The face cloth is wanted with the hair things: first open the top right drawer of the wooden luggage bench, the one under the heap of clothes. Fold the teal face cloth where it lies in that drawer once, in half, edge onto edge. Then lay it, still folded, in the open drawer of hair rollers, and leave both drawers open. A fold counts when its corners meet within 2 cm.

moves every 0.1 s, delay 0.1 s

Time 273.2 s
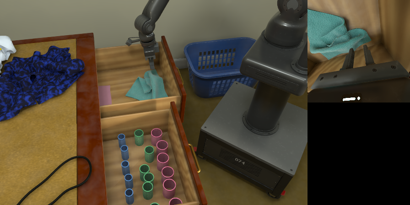C547 R500730523514599501492500600030e552600560

R492495453499498507500
R493506455500497506500
R494515459500497504500
R496516467499498503500
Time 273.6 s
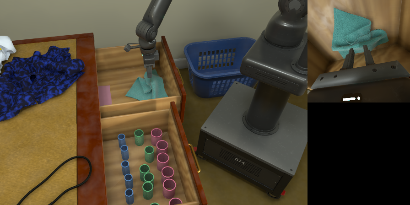C547 R497727501503600501487500599030e548596548

R497512477499499502500
R498507488
R499503496500500501500
R500500500
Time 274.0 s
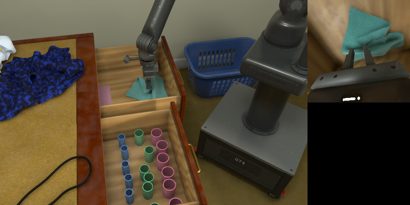C547 R496733491501600500486500599030e544600541

hold
R500500501500499500500
R499504503500494500500
R498508505500490500500
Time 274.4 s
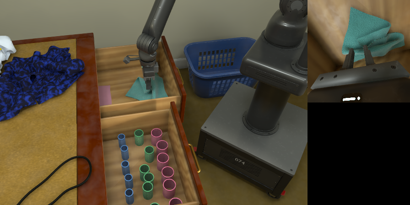C547 R496733491500600500485500599030e544600540

R498511506500488500500
R498513505499489500500
R498515503499493500500
R499516501500496500500
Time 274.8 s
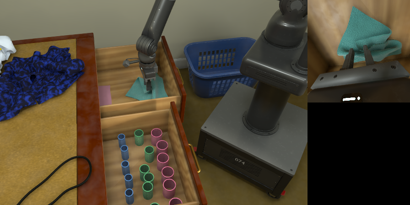C547 R495736493500600500471500596030e543605543

R500515500
R501513500
R500508500
hold
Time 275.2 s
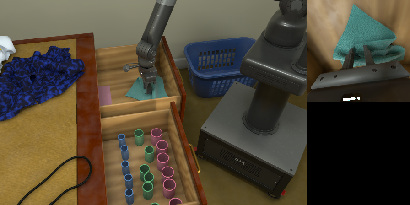C547 R495743493500600500466500594030e541610542

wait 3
R500500500
R500501500
hold
R500501500
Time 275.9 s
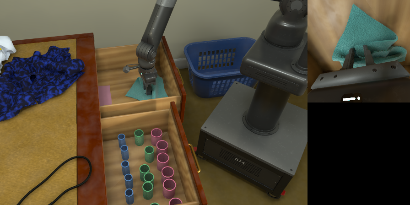C547 R494745493500600500466500594030e541610542

hold
R501501500
hold
R500501500
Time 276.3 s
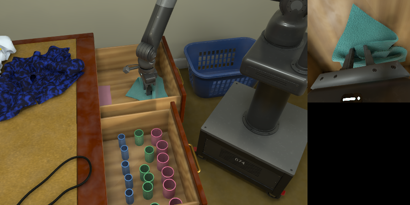C547 R494745493500600500466500594030e541610542

hold
hold
hold
R500500500500500500470
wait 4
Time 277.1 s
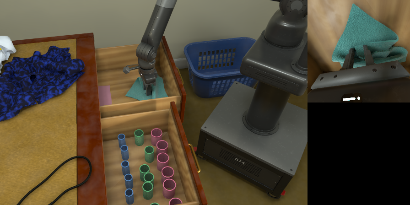C547 R495745493500600500466500594030e541611542

hold
hold
R500501500
hold
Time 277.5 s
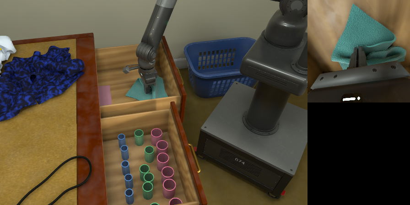C547 R494745493500600500466500594003e541611542

R501501500
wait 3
R498490502500501501500
R497478504
R495468506499502502500
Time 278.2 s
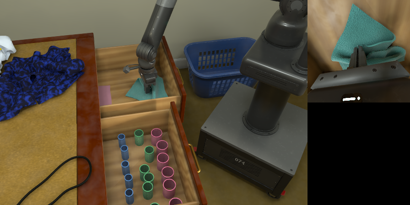C547 R494744494499600500467500594003e541609542

R493464508499503502500
R488463511499504502500
R485466514499505503500
R479471517500505505500
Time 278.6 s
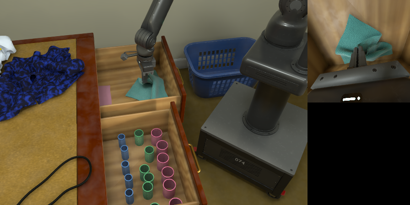C547 R491729497496600499471500596003e546599546

R473477520500506508500
R468484523500507509500
R466491524500506509500
R465501522501505509500
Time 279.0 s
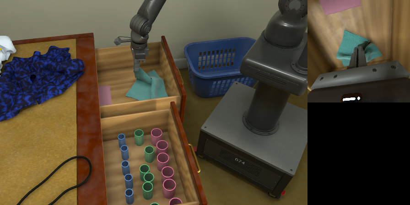C547 R482720504488599499478499598003e550593549

R466510520501505509500
R468519515501504509500
R471525512501503509500e488523493
R475527509501502508500
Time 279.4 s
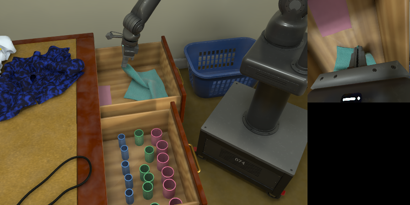C547 R465723513474597501487495599003e547599548

R479527507501502507500
R483525504501502505500
R488524502500502504500
R491521502
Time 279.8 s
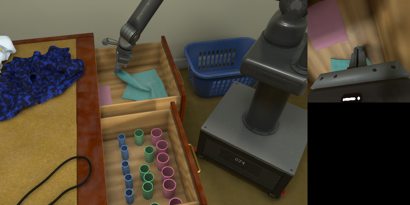C547 R457733516466594503490493599003e542609544

R493518502500501502500
R496511501
R498503501500500501500
R500500500
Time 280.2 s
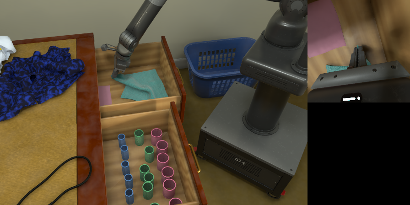C547 R453742517463593503492493599003e540615542

hold
hold
hold
R499504503502500500500
R499508505504499501525
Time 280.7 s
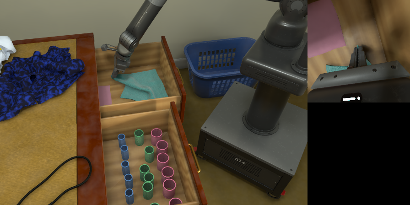C547 R453742517462593503492493599003e540615542

R499506504
hold
hold
hold
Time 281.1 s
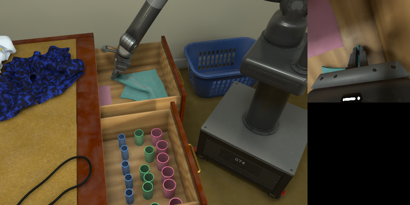C547 R452744519461592506491490599013e539616540

R500500500
hold
hold
R501493504504500500500
R503485507507501499500
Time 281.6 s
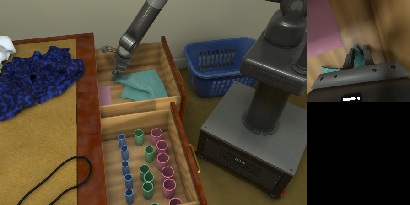C547 R452744519461592506491490599028e539616540

R508475503504504496500
R513468498498508494500
R517465491495514493500
R518468485493520492500
